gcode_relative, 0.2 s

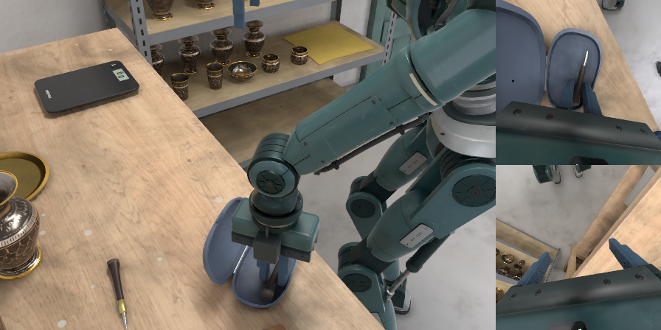R 442 36 211, 0 0 -100, 0 100 0, 110. L 269 534 19, 0 0 -100, -100 9 0, 17. Camera 183 968 594, 21 -74 -64, -97 -26 -1

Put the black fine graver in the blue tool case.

T2 G91 G1 X3.3 Y7.3 Z22.7 A0.0 B0.0 C0.5 S22.5
